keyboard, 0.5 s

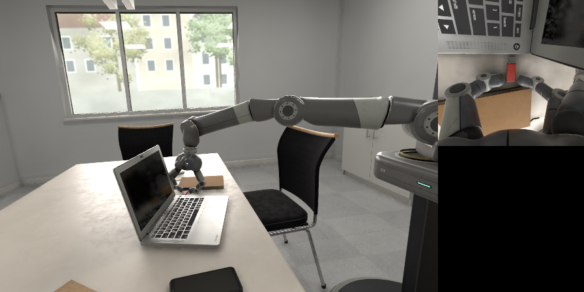R -163 393 957, -17 98 -5, -98 -16 13, 24, tips 0 -25 158, 30 124 157, 0 23 160, -30 125 157. Camera 1120, -1 20 98, 100 5 0

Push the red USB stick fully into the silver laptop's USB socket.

> a1 w1 x15 thumb 0 8 -1 middle 0 -9 0
